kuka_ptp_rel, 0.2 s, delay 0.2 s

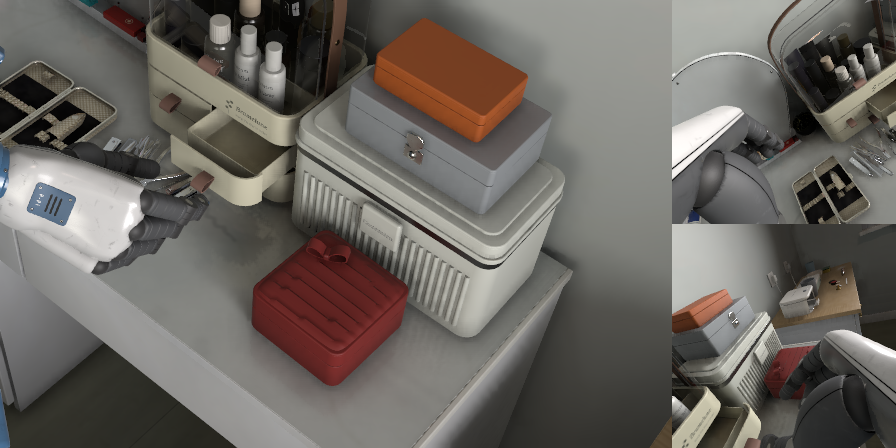R joints 17 3 -51 109 -52 -109 138, 672 -44 142, 82 0 -57, 0 -100 -1, 30, tips 21 30 176, 22 103 178, 9 61 105, -14 57 94, -30 56 85. L joints 25 17 -8 127 16 -112 18, 659 251 257, 0 0 -100, -100 0 0, 136, tips 21 15 175, 30 -148 177, 6 -149 178, -18 -150 173, -40 -147 146. Torso joints 405. Camera 105 -630 1027, 55 36 -75, 62 -78 9

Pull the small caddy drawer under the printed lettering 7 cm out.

END
